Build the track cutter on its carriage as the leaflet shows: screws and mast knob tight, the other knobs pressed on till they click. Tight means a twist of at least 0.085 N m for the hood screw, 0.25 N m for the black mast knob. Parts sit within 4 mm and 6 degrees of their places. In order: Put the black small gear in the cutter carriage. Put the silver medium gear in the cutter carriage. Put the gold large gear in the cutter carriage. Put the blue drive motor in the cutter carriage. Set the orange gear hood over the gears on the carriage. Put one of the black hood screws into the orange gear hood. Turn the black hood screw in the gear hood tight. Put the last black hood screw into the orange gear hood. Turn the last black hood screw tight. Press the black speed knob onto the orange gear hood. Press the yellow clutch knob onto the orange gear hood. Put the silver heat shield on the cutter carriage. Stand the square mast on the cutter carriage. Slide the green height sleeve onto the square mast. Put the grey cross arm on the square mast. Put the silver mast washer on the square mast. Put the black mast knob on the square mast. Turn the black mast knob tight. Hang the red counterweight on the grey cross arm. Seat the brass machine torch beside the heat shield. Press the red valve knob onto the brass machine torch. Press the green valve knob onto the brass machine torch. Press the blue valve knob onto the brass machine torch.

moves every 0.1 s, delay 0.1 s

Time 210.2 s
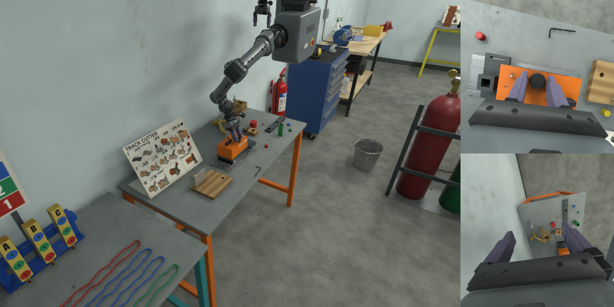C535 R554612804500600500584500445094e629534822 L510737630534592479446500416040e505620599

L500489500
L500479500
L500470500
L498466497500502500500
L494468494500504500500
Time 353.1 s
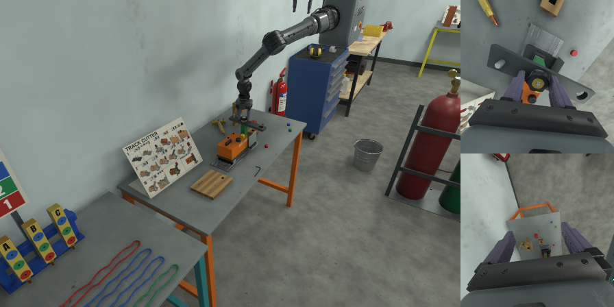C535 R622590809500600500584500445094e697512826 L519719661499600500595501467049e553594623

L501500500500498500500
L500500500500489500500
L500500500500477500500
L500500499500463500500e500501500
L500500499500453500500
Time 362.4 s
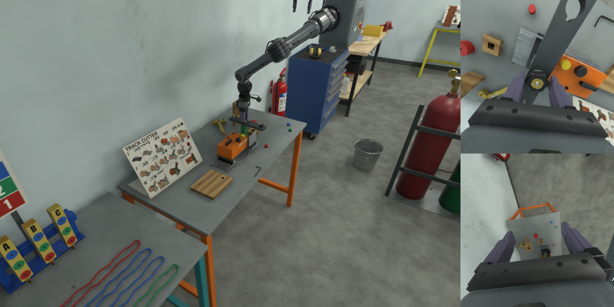C535 R622590809500600500584500445094e697512826 L519719660499600501467500406049e558602619

L500500500500499500460
L500500500500500500490
L500500500500501500490
L500500500500501500490
L500500500500500500500
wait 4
L500500500500512500500e497496502
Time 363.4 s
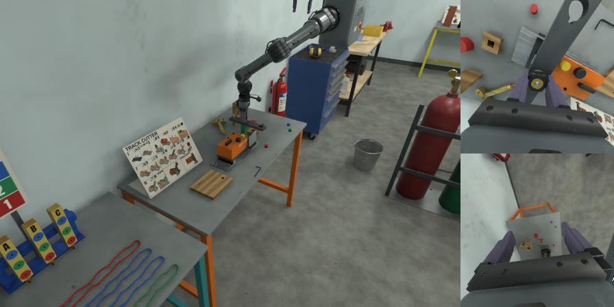C535 R622590809500600500584500445094e697512826 L519719660499600501469500405036e558602619

L500500500500525500500
L500500500500537500500
L500500500500544500500
L500500500500537500500
L500500500500527500500
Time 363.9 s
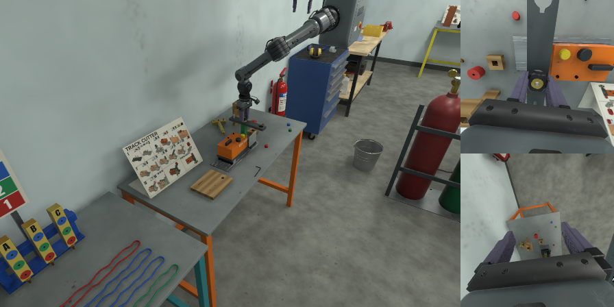C535 R622590809500600500584500445094e697512826 L519719660500600501422500438036e557600619

L500500500500521500500
L500500500500519500500
L500500500500514500500
L500500500500509500500
L500500500500507500500
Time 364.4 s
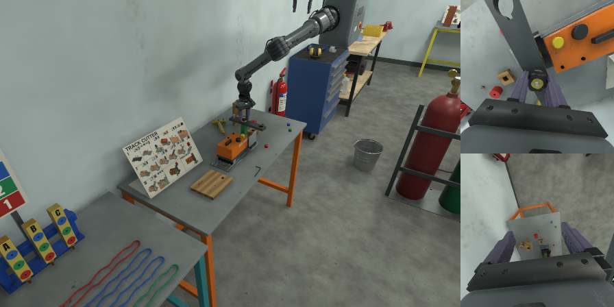C535 R622590809500600500584500445094e697512826 L518719660500600501406500465036e557600620

L500500500500507500500
L500500500500508500500
L499500500500508500500
L499500500500507500500
L500500500500507500500
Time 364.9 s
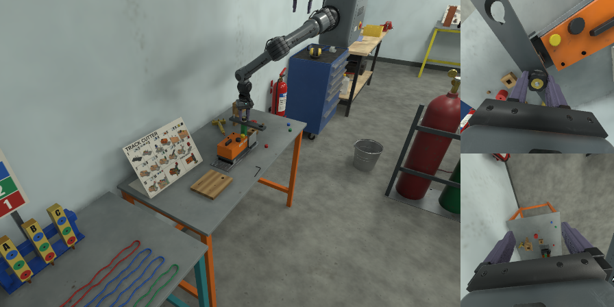C535 R622590809500600500584500445094e697512826 L518719661500600501403500477036e557600620

L500500500500508500500
L500500500500508500500
L499500500500507500500
L499500500499507500500
L500500500499508500500
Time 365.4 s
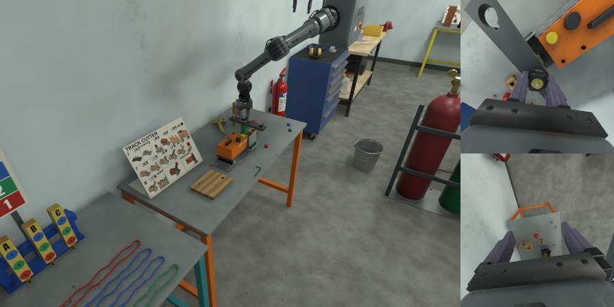C535 R622590809500600500584500445094e697512826 L518719661500600501401500487036e557600620

L500500500500508500500
L500500500500508500500
L500500500500508500500
L500500500500508500500
L500500500500500500500
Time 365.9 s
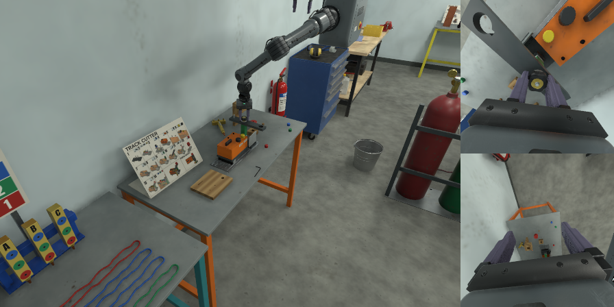C535 R622590809500600500584500445094e697512826 L518719661500600501400500500036e557600620

hold
L500500500500498500500
hold
hold
L500500500500497500500
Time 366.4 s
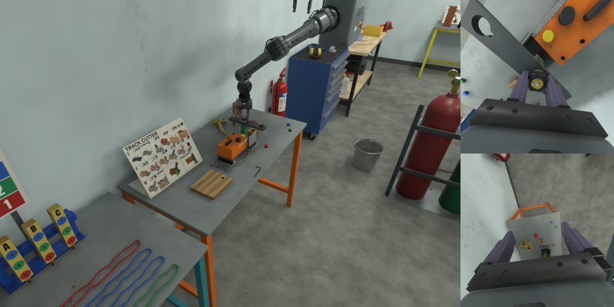C535 R622590809500600500584500445094e697512826 L518719661500600501400500499036e557600620

L500500500500496500514
L500500500500497500508
hold
hold
hold
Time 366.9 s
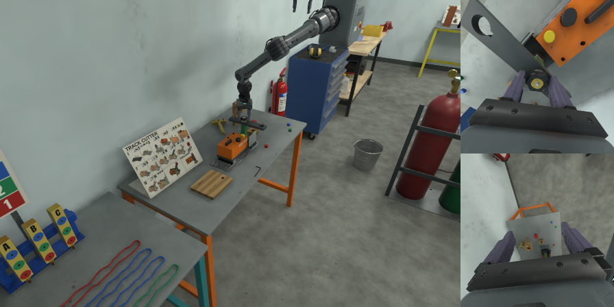C535 R622590809500600500584500445094e697512826 L518719661500600501400500495044e557600620

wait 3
L500497500
L500492500
L500484500
L500478500
L503476503
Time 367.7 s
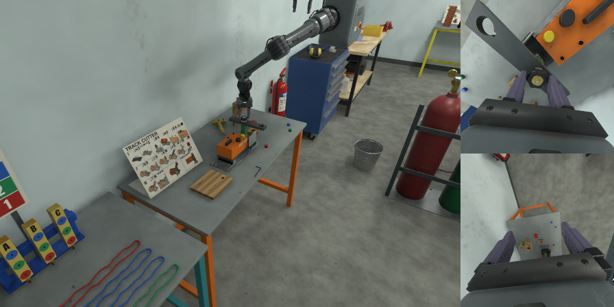C535 R622590809500600500584500445094e697512826 L518715661500600501400500495044e557598618

L508478509
L516486518
L524496527
L532505535
L536509539
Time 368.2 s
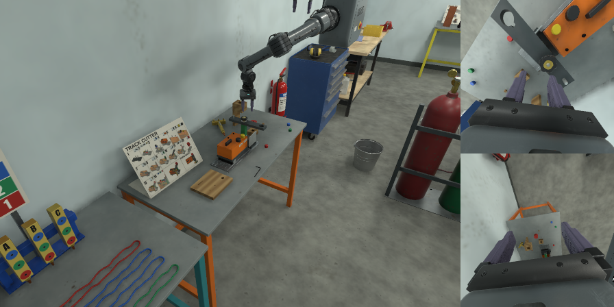C535 R622590809500600500584500445094e697512826 L525706668500600501400500495044e558595616

L537511541
L536512541e488517524
L535512541
L535511541
L537512541
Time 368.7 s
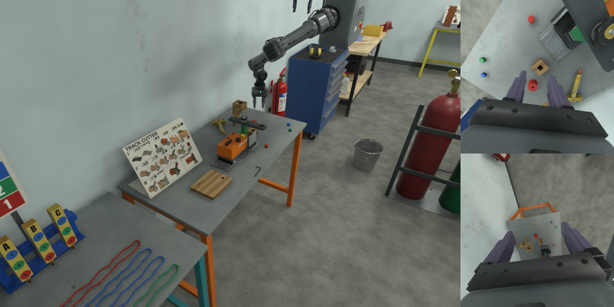C535 R622590809501600500584500445094e697512826 L547713692500600501400500494044e552607630

L536511541
L532509537
L527508531
L519506522
L511504513e498506515
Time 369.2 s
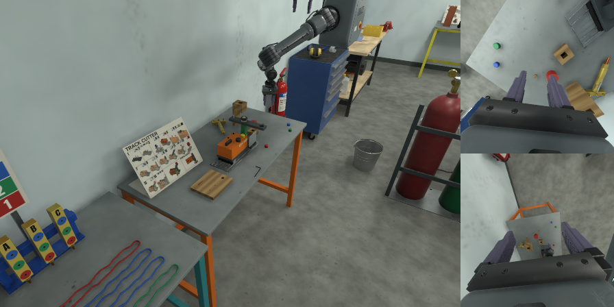C535 R622590809501600500584499445094e697512826 L565718712500600501400500495044e550619646

L505502505
hold
hold
hold
R500502500 L500502500
R500509500e500509500 L500508500e500508500
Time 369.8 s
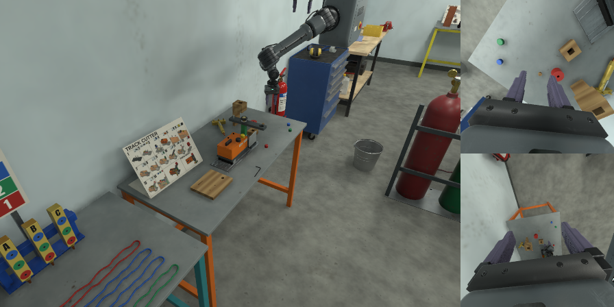C535 R622590809500600500584500445094e697512826 L566719714500600501400500495044e550619648

R500516500e500517500 L500516500e500516500
R500518500e500520499 L500518499e500519499
R500514500e501516499 L500514500e500515499
R500508500e501508499 L500508500
hold
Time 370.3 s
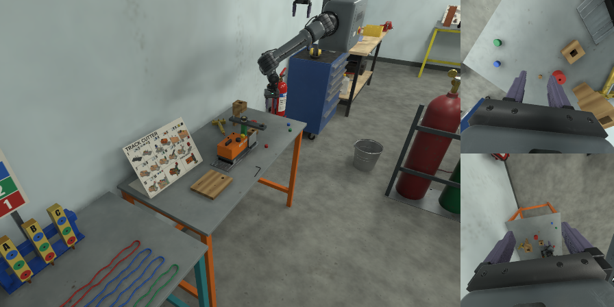C535 R622598809500600500584499445094e697520826 L566726714500600501400500495044e550626648

hold
hold
hold
L496501502500496500500
L491502505500491500500
L484504509500484500500
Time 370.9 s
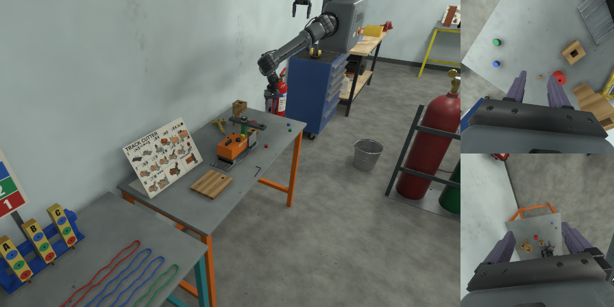C535 R622598809500600500584500445094e697520826 L566727714500600501400500492044e550627648

L477506513500477500521
L469507517500469500500
L465509519500464500500
L465512519500464500500
L468514517500468500500
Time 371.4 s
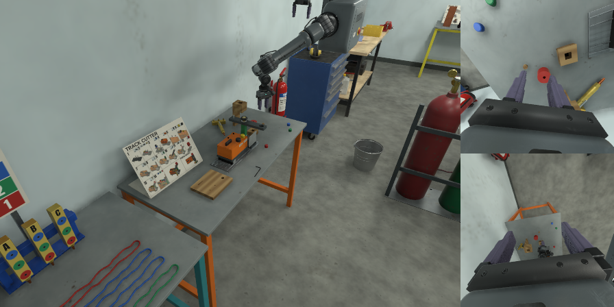C535 R622598809500600500584500445094e697520826 L550731723500600501420500440051e550631657

L475518512500475500500
L483523508500483500500e503508516
L490527504500491501500
L495529503501496501500
L500529500
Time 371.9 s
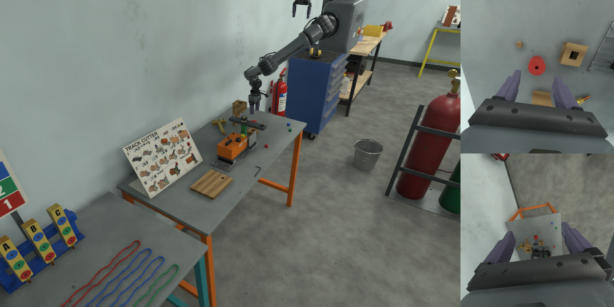C535 R622598809500600500584500445094e697520826 L540742728500600500445500417065e552635665

L501526499
L500518500
L500510500
L500504500
L500501500
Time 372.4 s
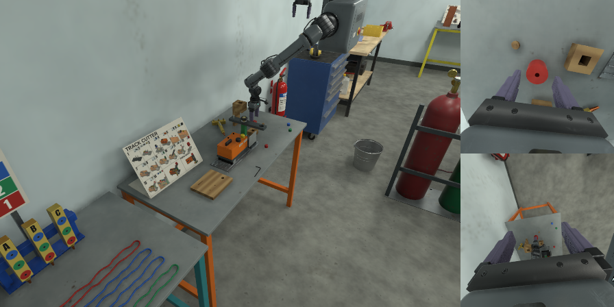C535 R622598809501600500584500445094e697520826 L540754728500600501446501416065e556640669

hold
hold
L500503500
L500507500
L501513500
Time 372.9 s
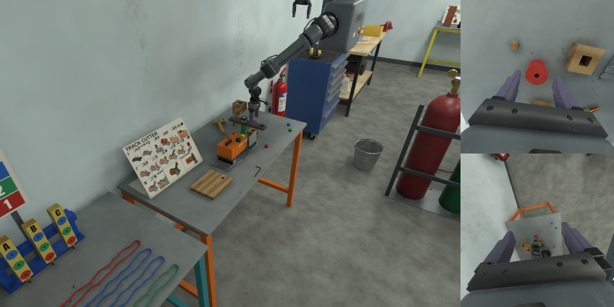C535 R622598809500600500584500445094e697520826 L540755728500600501446501416065e556641669

L500517500
L500519500
L501518500
L501513500
L500507500
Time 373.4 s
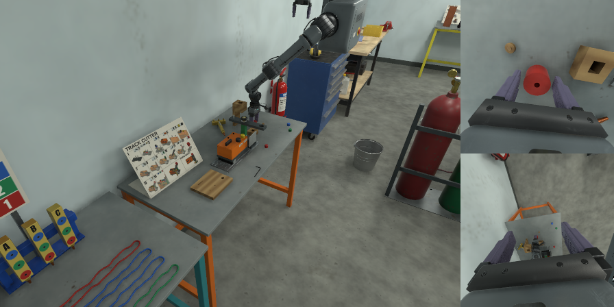C535 R622598809501600500584500445094e697520826 L541764728500600501446501416065e559645674

L499503500
hold
hold
L500500500499500500460
L500500500499500500460
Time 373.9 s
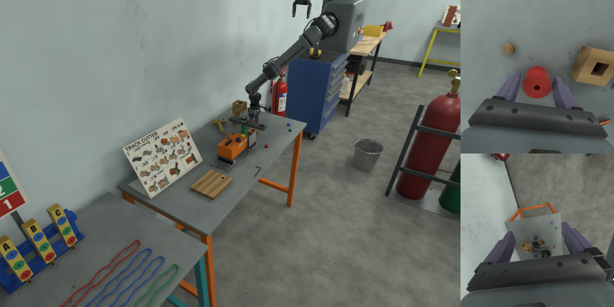C535 R622598809500600500584500445094e697520826 L540765728500600500446500416065e560646676

L500500501500501500460
hold
L500499500500500500460
L500499500500499500490
L500499500500500500490
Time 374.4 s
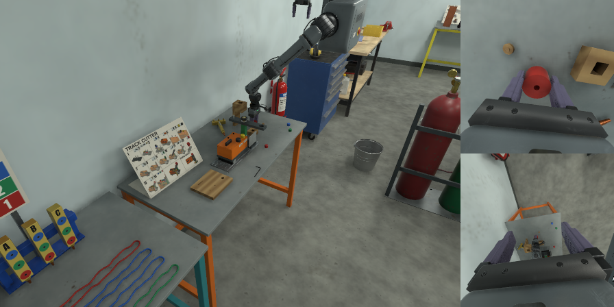C535 R622598809500600500584500445094e697520826 L540765728500600500445500416052e560646676

L499499500500500500490
hold
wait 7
L499494500
L499487500e493492493
L498477501
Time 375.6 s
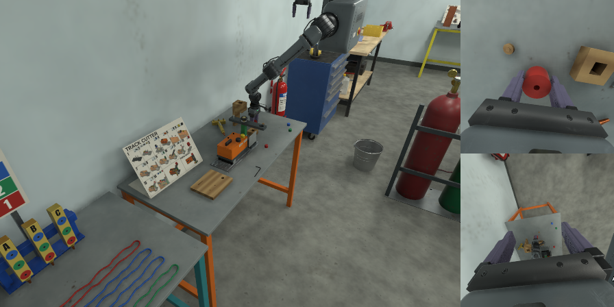C535 R622598809501600500584499445094e697520826 L540764728500600500446500416052e560645676

L499466501
L500458500
L498455499
L496455496500501500500
L494458490500502500500e488480480
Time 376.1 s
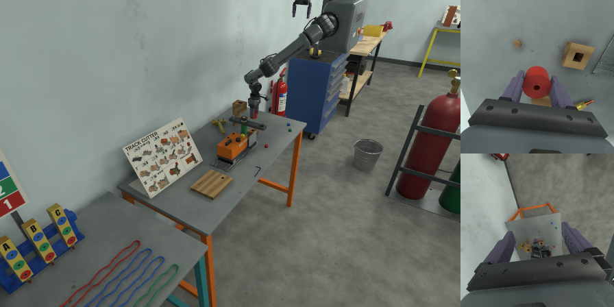C535 R622598809500600500584500445094e697520826 L540744728500600500445500416052e554638666

L487463481500503500500e488477477
L481467471500505500500
L477471463500506500500
L474473458500507500500
L474474456500508499500
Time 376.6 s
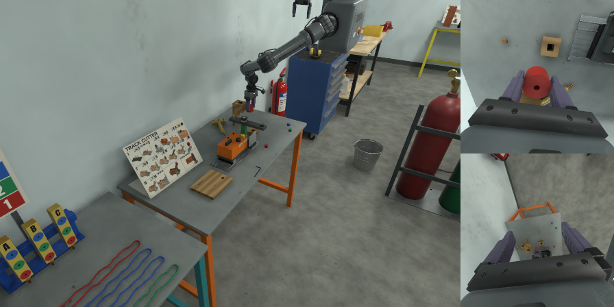C535 R622598809500600500584499445094e697520826 L531726713499600501438500421052e549626651

L473473456500508500500
L473474457500507500500
L473474458500507500500
L473474457500507501500
L473474457500507501500
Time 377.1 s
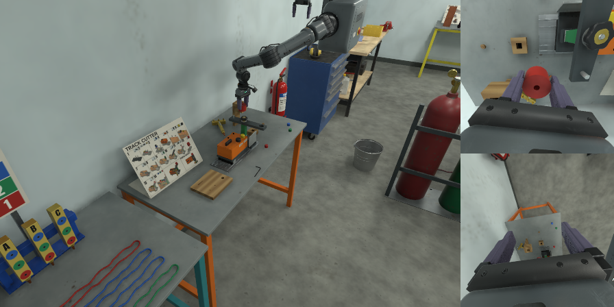C535 R622598809500600500584500445094e697520826 L516712690500600501428501431052e550614634

L475477459499507500500e504481483
L476480464499506500500e503482487
L482488473500504500500
L489497481500503500500
L494506491
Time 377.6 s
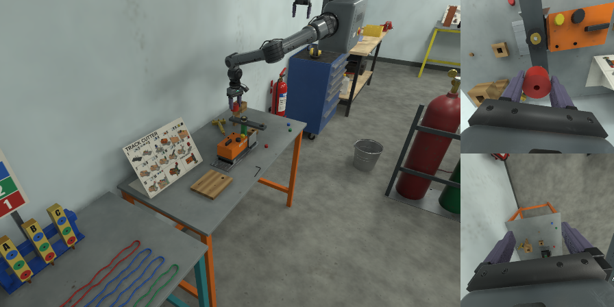C535 R622598809500600500584499445094e697520826 L504704671500600501421500439052e552605625

L497509497
L499508501
L500504501
L500501500
hold
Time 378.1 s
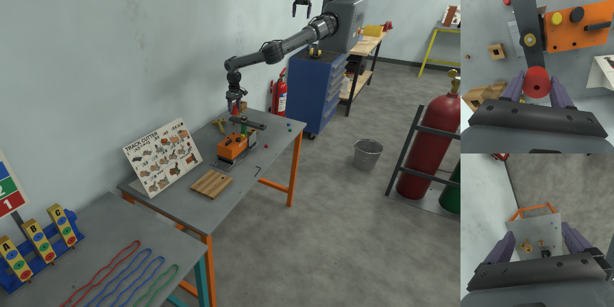C535 R622598809501600500584499445094e697520826 L504708669500600500420500440052e552606625

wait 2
L499499500
L499500500
L499502499501499501500
L499503499
L499503499
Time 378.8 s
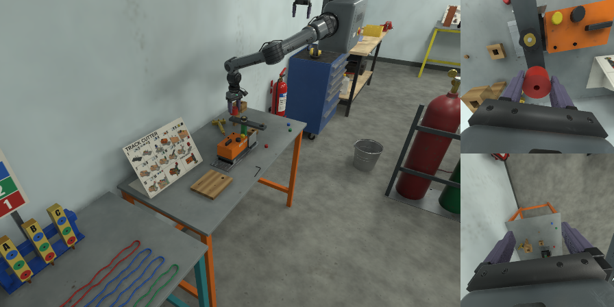C535 R622598809501600500584500445094e697520826 L503709669499600501420500439052e552607625

L499503500
L499503500
L500503500
L500503500
L499503500
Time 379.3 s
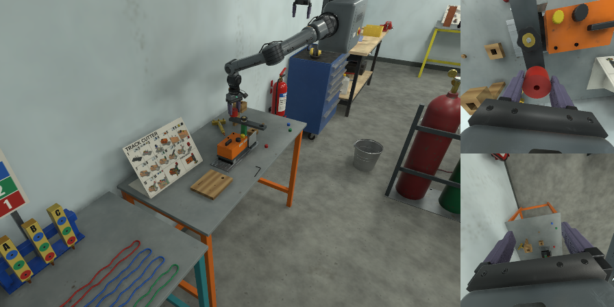C535 R622598809501600500584499445094e697520826 L503712669499600501421500439052e552608626

L499503500
L499503500
L500503500
L500503500
L500502500
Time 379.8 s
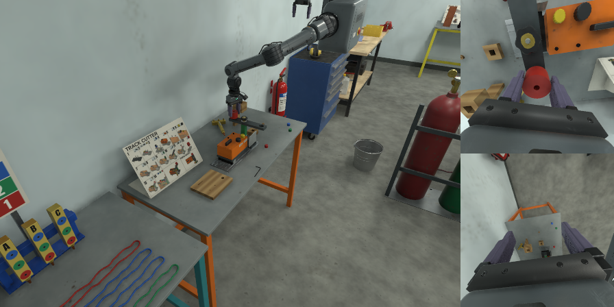C535 R622598809501600500584499445094e697520826 L503715669499600501421500439052e552610627

L499502500
L499501500
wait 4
L500499499
hold
hold
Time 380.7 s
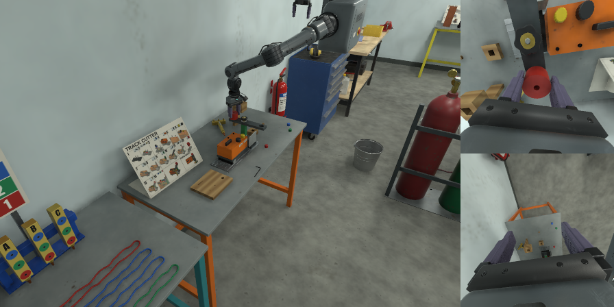C535 R622598809500600500584500445094e697520826 L503717669499600501421500439052e552610627

L500501499500500500514
L500501499500500500508
hold
hold
hold
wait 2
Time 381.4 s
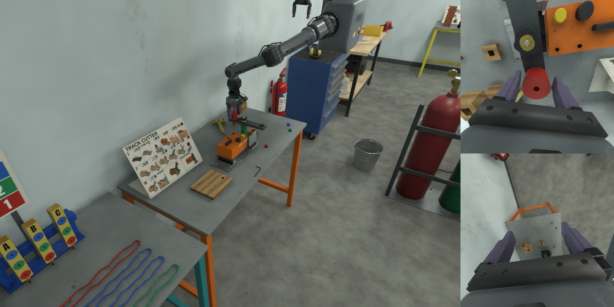C535 R622598809500600500584500445094e697520826 L503717669499600501421500439060e552610627

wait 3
L500497500
L500493500
L500487500
L501482501
L502478502
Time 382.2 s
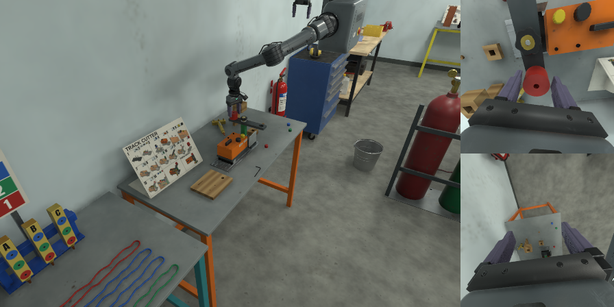C535 R622598809500600500584500445094e697520826 L503714669499600501421500439060e552609626

L505477504
L513484510
L521493517
L530502523
L535507528
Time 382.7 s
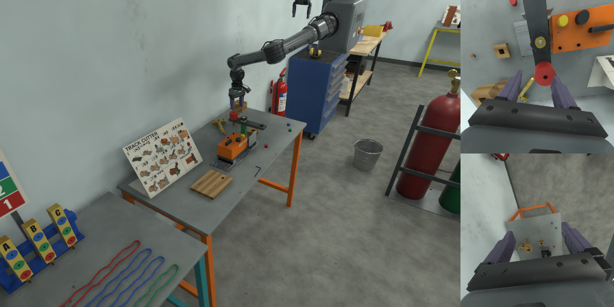C535 R622598809500600500584500445094e697520826 L509705673499600501421500439060e554605623

L538511531
L537512530e497508508
L534511526
L527509522
L520507515
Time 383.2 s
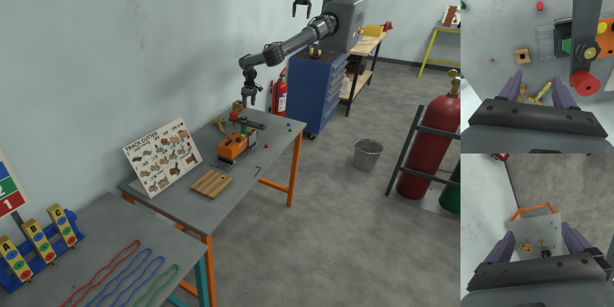C535 R622598809500600500584500445094e697520826 L528710689499600501421500439060e553610626

L512504509
L505502504
hold
hold
hold
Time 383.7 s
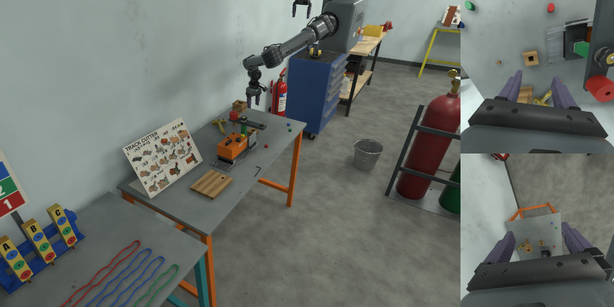C535 R622598809500600500584500445094e697520826 L535712693499600501421500439060e552612629

B502502498
B509509490
B519518480
B529526470
B537532462
B542537457
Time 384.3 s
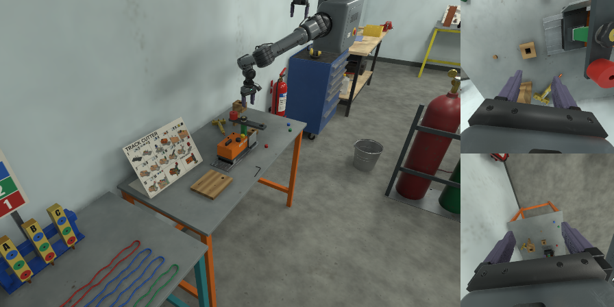C535 R616598810500600500580500440094e691520821 L521712700499600501417500445060e529612636

L499499500 B545540454
B546541453
B544539455
B539535459
B533529466
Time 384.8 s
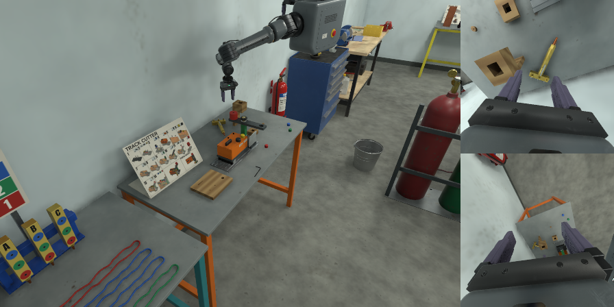C535 R601598813500600500569500428094e679520813 L490712720499600501409500459060e493612653

B525522474
B515513484
hold
hold
hold
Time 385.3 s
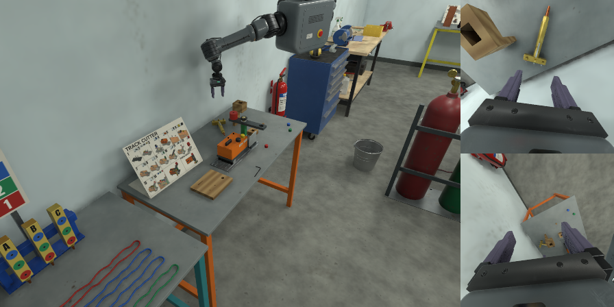C535 R594598816500600500563499422094e672520809 L476712732500600501406500467060e473612665

hold
hold
L500501500
L500506500
L500513500500501500479
